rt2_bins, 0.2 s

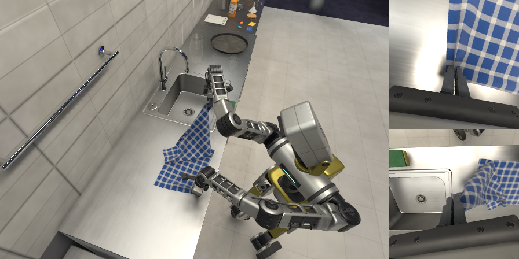R 204 -514 254, 0 0 -100, 55 84 0, 3. L 453 -208 17, 18 -18 -97, -72 -69 0, 5. Camera 699 195 1096, -31 -54 -78, -89 46 3

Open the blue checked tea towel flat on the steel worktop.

0 135 134 138 129 128 130 255 140 147 147 129 129 132 255
